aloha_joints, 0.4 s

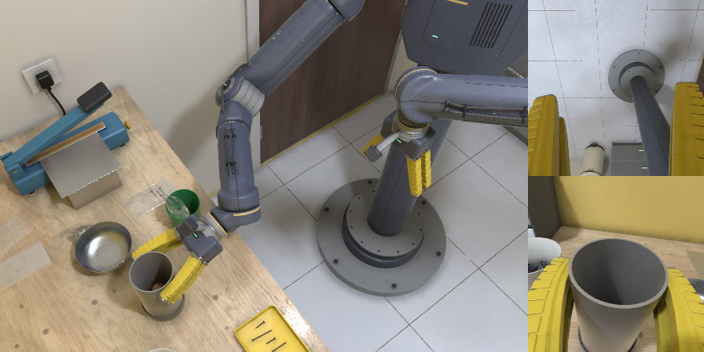R joints 39 37 -35 84 142 73 49, 802 -507 135, 80 -54 -26, -56 -83 0, 85. L joints 109 5 -107 110 -100 83 -135, 439 -85 214, 0 0 -100, -51 -86 0, 110. Camera 1137 -160 1140, -54 -17 -83, -30 95 0
[1.910, 0.079, -1.864, 1.912, -1.739, 1.445, -2.351, 1.00, 0.675, 0.650, -0.607, 1.467, 2.478, 1.277, 0.856, 0.78]

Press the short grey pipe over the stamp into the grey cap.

[1.909, 0.079, -1.864, 1.911, -1.739, 1.445, -2.353, 1.00, 0.668, 0.643, -0.605, 1.453, 2.470, 1.262, 0.869, 0.69]
